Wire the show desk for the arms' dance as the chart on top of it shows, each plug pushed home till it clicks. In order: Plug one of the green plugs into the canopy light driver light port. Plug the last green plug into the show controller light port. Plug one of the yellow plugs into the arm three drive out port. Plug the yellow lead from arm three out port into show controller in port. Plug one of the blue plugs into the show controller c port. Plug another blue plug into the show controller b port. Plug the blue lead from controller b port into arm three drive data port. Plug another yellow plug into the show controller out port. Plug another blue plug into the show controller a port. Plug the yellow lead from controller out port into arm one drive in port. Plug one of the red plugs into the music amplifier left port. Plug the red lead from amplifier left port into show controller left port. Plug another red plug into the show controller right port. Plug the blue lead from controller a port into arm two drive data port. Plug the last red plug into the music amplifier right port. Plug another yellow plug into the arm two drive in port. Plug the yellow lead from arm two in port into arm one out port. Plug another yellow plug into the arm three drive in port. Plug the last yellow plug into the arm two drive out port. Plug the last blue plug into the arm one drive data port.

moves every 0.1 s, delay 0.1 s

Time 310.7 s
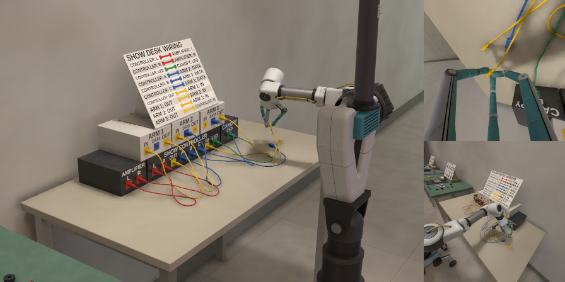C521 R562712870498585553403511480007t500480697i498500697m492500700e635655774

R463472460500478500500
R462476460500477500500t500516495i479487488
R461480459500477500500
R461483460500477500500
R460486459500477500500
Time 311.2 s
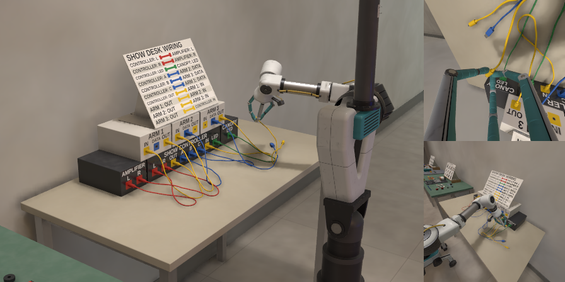C521 R545702853482584550414511451007t500480697i498500697m492500700e639653774

R459488459500477500500e498497501
R458490459500477500500
R458491459500477500500
R457492458500478501500
R458495459500480501500
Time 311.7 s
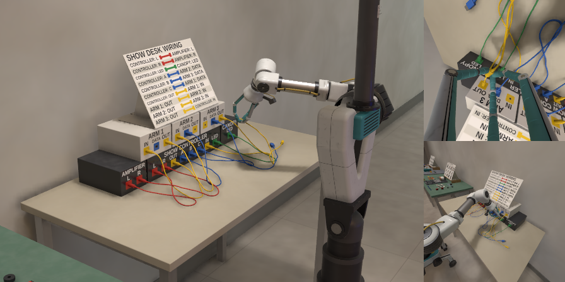C521 R527699837467584543434512426007t500480697i498500697m492500700e636652774

R460500461500482501500
R463505467500485500500
R467509476500487500500
R471510487500491500500
R477508497500494500500
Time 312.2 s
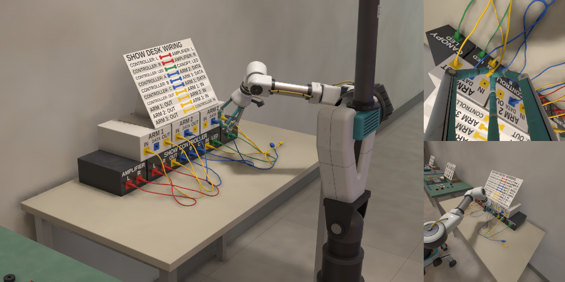C521 R512701824459584534451511414007t500480697i498500697m492500700e629655774

R484505503
R491501503
hold
hold
hold
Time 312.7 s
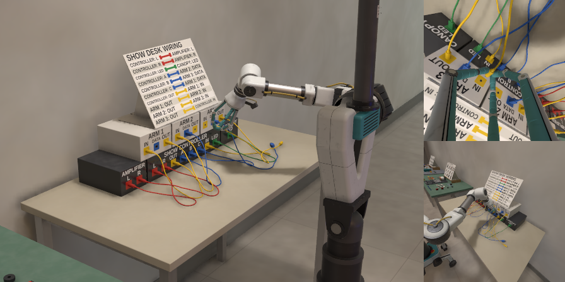C521 R507703825458584533453511412007t500480697i498500697m492500700e625657774

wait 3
R497499501
R493499503
R489499506500499499500
R487498507
R487498507500499499500
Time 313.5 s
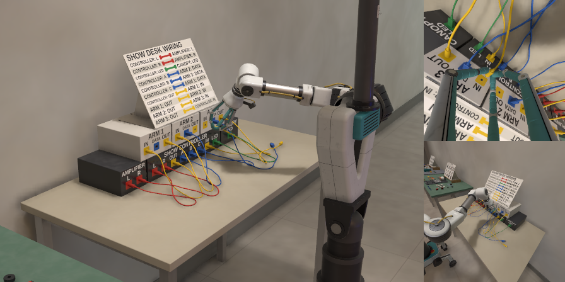C521 R505703827458585533454511412007t500480697i498500697m492500700e621657774

R487498506499499499500
R490498505
R492498504500500499500
R494498504
R495498503
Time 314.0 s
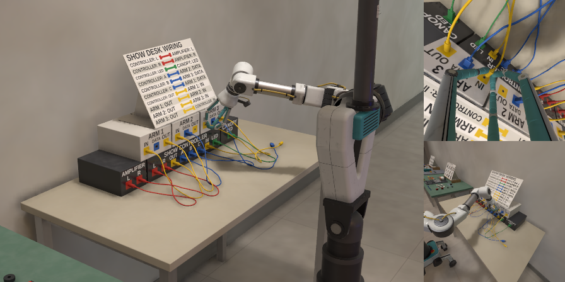C521 R501703829459585532455511412007t500480697i498500697m492500700e616657774

R495499502
R496498501
R496498501t500518494i477486487m533486483
R495498501
R494498502t500521493i474484484m536484480
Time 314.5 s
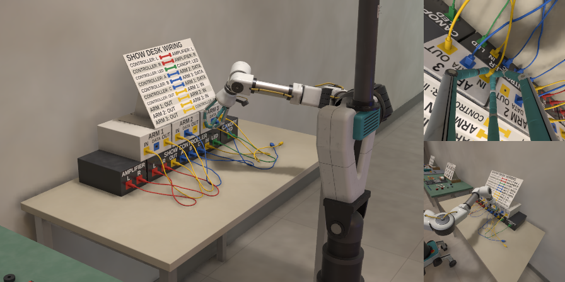C521 R499703831459586532454512412006t500480697i499500697m493500700e613657773

R494498502t500524492i470482482m540482478
Rt500525491i469481480m541481476
hold
hold
hold
hold
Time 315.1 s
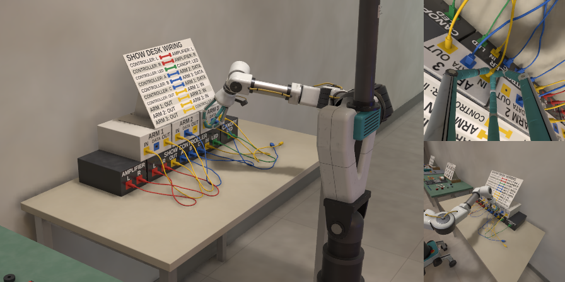C521 R498703831460586532454512412005t500481697i499500697m493500700e611657773

R495498501
R493498502
R491498503
R490498504
R490498504
R491498503
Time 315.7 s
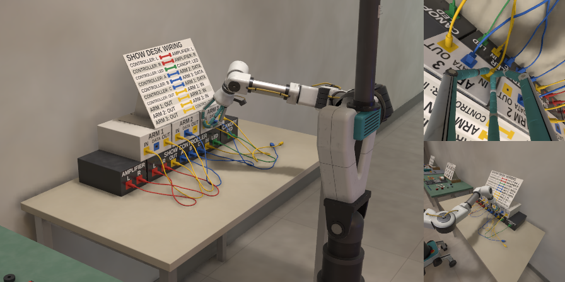C521 R497703832460586532454512412004t500481697i500501697m494500700e609656773

hold
hold
R492499502
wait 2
R495499500
R497499499
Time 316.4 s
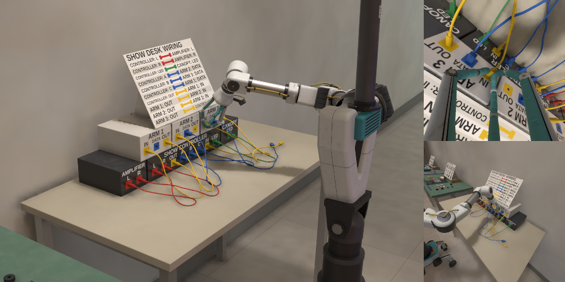C521 R497703832460586532454512412003t500482697i501501697m496501700e608656773

R499499497
R501499496
hold
hold
hold
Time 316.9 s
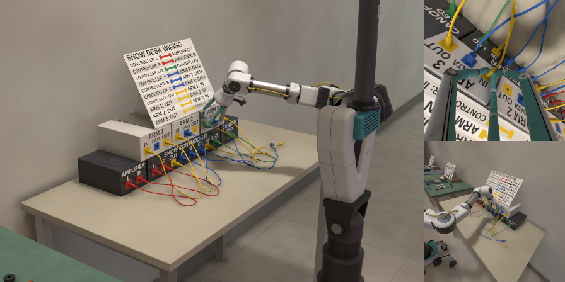C521 R497703832459585532454512412004t500481697i500500697m495500700e610657773

R499499497t500494500i498499500m508499497
Rt500489500i505503502m500503499
Rt500489500i505503502m500503499
Rt500487500i503503502
Rt500494502
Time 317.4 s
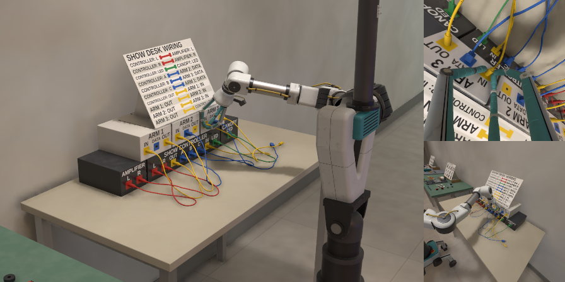C521 R497703832459585532454512412016t500469697i506503699m494503699e610657773

hold
hold
hold
hold
R505493494t500500501
R511487490500501500500
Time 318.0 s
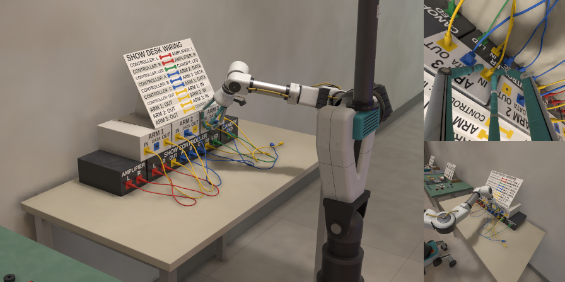C521 R497703832459585532454512412020t500465699i506503700m494503699e610657773

R521481489500504500500e522491504
R530479491500508500500e527491504
R538483500500514500500
R542489509500519500500
R542496516500522500500
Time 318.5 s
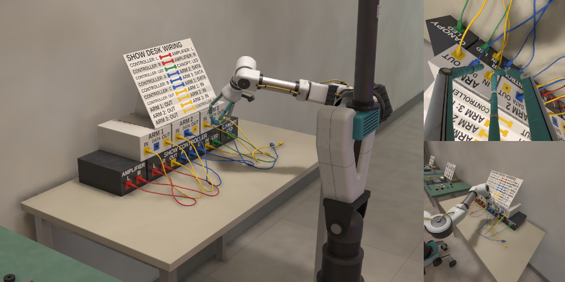C521 R509696831464585538443512419020t500465700i506503700m494503699e621654775

R540499519500524500500
R537502518500524500500
R534503518500524500500
R533506517500524500500
R532507517500525500500
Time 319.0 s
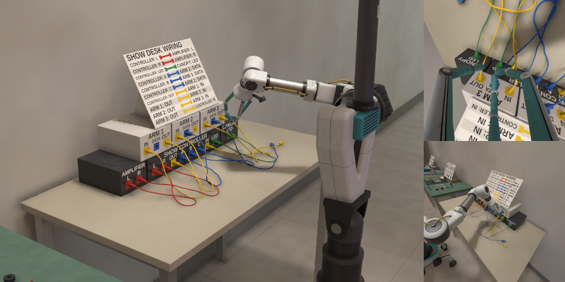C521 R525697840478585547419511442020t500465700i506503700m494503699e626654775

R531508516500525500500
R529507515500525500500
R528508515500524500500
R528509515501524500500
R528510516501525500500
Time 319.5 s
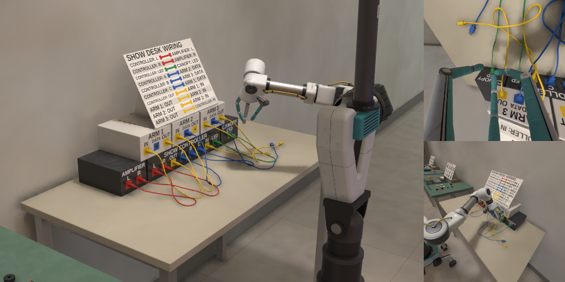C521 R539701847495585552404510473020t500465700i506503700m494503699e626656774

R528512515501525500500
R527513515500525500500
R527515515500524500500
R527516516500524500500e486503499
R527518516500524500500
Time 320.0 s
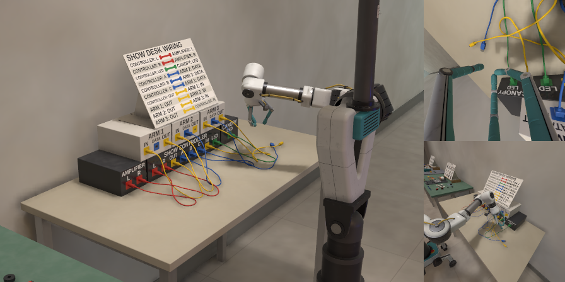C521 R551708854513585550401510508020t500465700i506503700m494503699e622658774

R527519516501524500500
R529520517501525500500
R531521518501525499500
R533522519500524500500
R533523519500522500500
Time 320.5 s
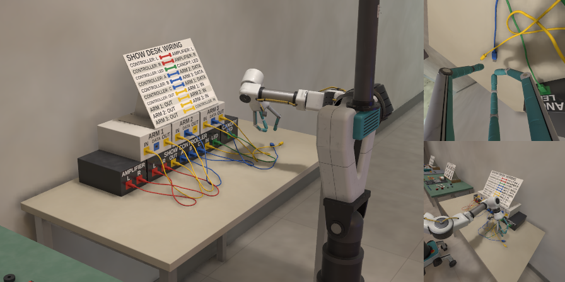C521 R563716861528585544408510538020t500465700i506503700m494503699e616660773

R533523518501520500500
R528519515501515500500
R522514511501510500500
R513507506501505500500
hold
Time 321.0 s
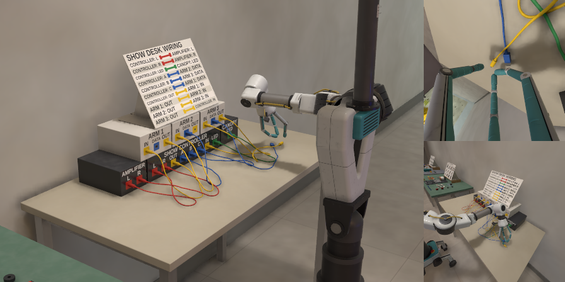C521 R575725868538585536420510559020t500465700i506503700m494503699e608661771

hold
hold
R501498498500500500500
hold
hold
hold
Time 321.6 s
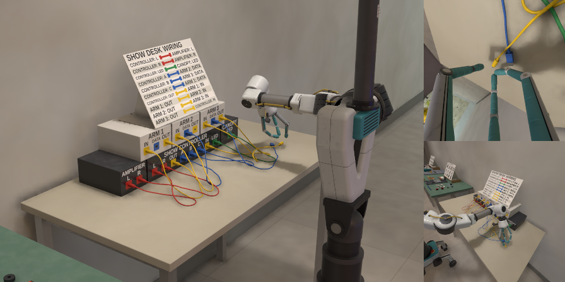C521 R576725868538585536420510560020t500465700i506503700m494503699e608661771

R501502498496499503500
R502506499491498506500
R503509501486497509500
R503510501485497510500
R502512500487497510500
R502512498490498508500
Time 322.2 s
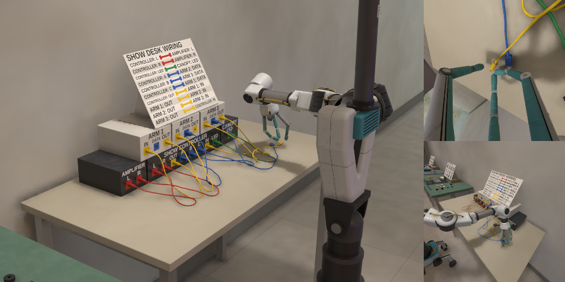C521 R576729869529593524418511556020t500465700i506503700m494503699e600657771

R502510496
R502507495e472487494
R504504493500501500500e499498500
R508501492500503500500e517503504
R510500490500505500500i503500501e523509506
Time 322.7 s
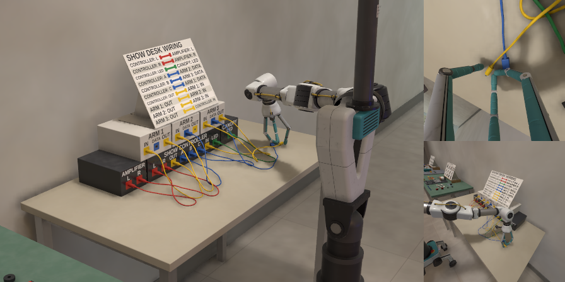C521 R575733869523596518416511554019t500465700i504503699m493503699e590652769

R511499490500506500500i504499501e520509504
R511499489500508500500e515507501
R511499489500509500500i504500501e513506501
R512499488501509499500i504500501e514507502
R512499488502509498500i504501501
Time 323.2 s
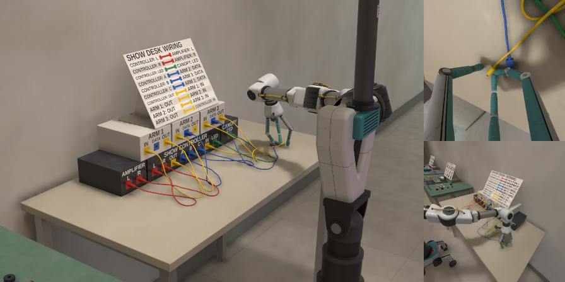C521 R579734867525596515422510562020t500465700i505503699m493503699e601656772

R511499487504509497500
R510499487505509495500i503501502
R509500487507508493500
R507500488508507491500i502501502
R505501488510505489500i501500501
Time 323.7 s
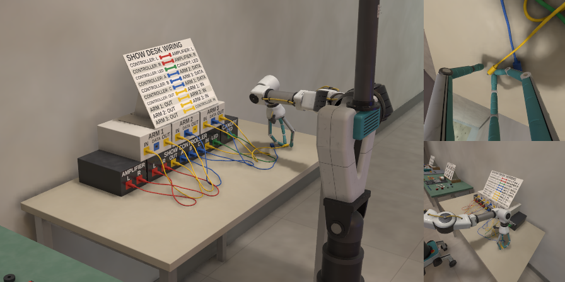C521 R583734863532593518431510571020t500465700i506504700m494503699e611660772

R503501490510504489500
R502502492508503491500
R501503496505502494500i503499500
R501505497
R501506498i505499500
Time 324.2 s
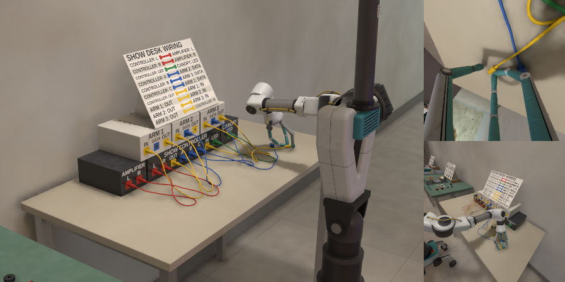C521 R584734861544586526435510576019t500465700i504503699m493503699e611663771

Ri507500502
Ri510501504
hold
Ri511500505m502500500
Ri512501505
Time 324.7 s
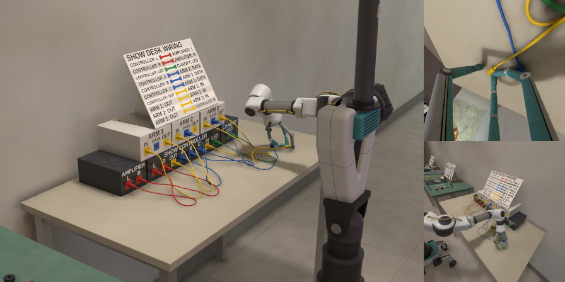C521 R584734861545585527436510576018t500465700i502502698m492503700e610663771

Ri513501505
R502501498i515502505
R502497498i517502505
R500496497500503499500i518503505
R495498496500508500500i518503505
R493501495500510500500i516504505
R494506495500508500500i513506505
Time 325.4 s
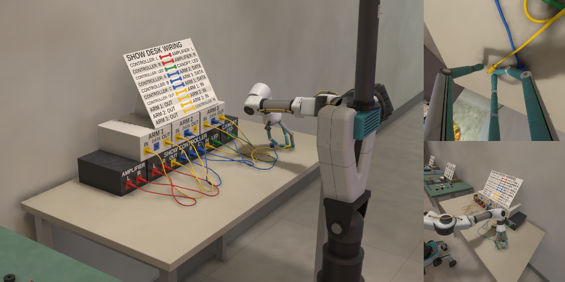C521 R583734861547585524441510580020t500465700i507501699m494503700e605663770

R496507496i511509505
Ri511511505
R500505497i513513505
Ri514515505
Ri514515505
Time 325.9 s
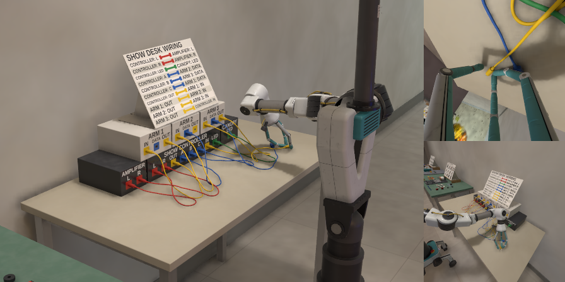C521 R582734860548585522444510582018t500465700i502501698m492504700e601663770

Ri514515505
hold
hold
Ri514512505
Rt500502500i503501502m504499499
Rt500506500i500499502m506497499
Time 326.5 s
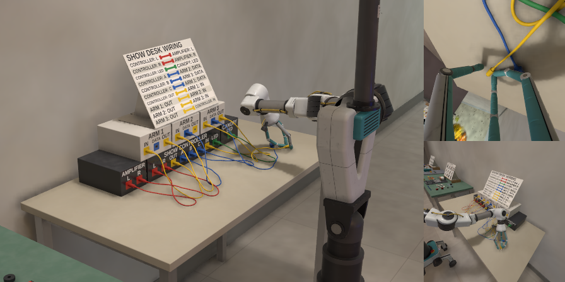C521 R582735860547585522443510582018t500465700i502502697m492504700e601663770

hold
Rt500506500m506498499
Rt500506500
Rt500506500
R502504498t500506499
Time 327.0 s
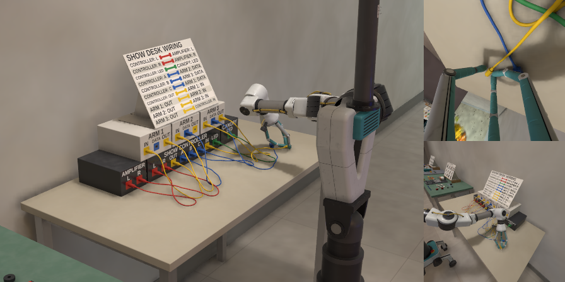C521 R582735861547585522443510582011t500473700i500500698m492503701e601663770

R502505498t500506499
R502506498t500506500
Rt500504499i498499500m510496496
Rt500515495i485491492m524488488
Rt500526490i472484483m537481479
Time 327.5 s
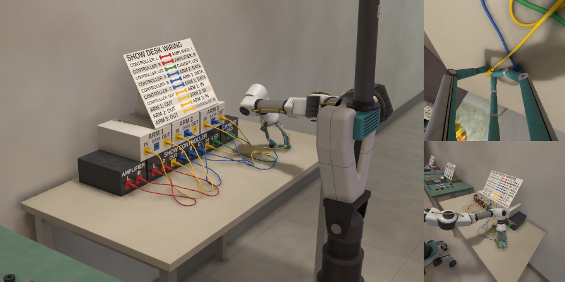C521 R582735860548585522444511582008t500477699i500500698m492502701e600663769

Rt500529489i468482480m541479476
R501504498
R502503498
R502500498
R502496498
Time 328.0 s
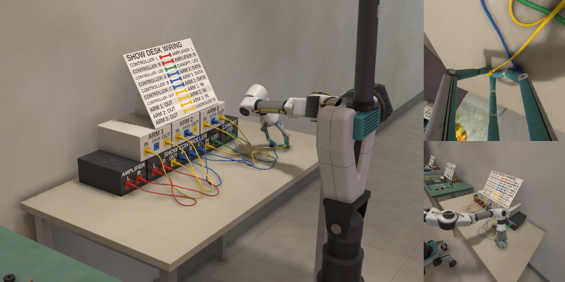C521 R582735861548585522443510582007t500481697i498500697m492499700e600663769

R502493498
R502490497
Rt500520493i476485486m535485481
Rt500517495i480487489m532487484
R501496497
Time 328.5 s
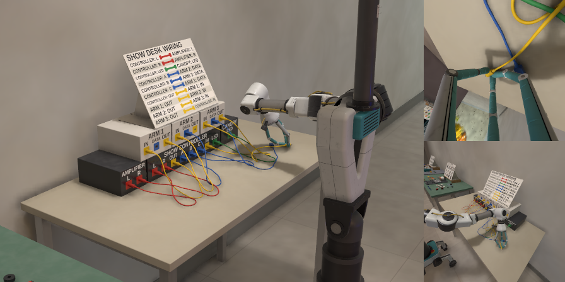C521 R582733861547585522443510582007t500481697i498500697m492500700e603662770

hold
hold
hold
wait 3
R501491496
R500483495
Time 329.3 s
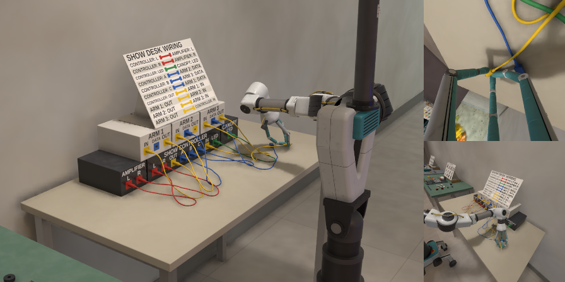C521 R582733861547585522443510582007t500481697i498500697m492500700e603662770

R498473492500497500500
R495466488500492500500
R490461483500486500500
R486459479500482500500e536491506
R479462475500479500500t500519494i478486487m533486483e531490505
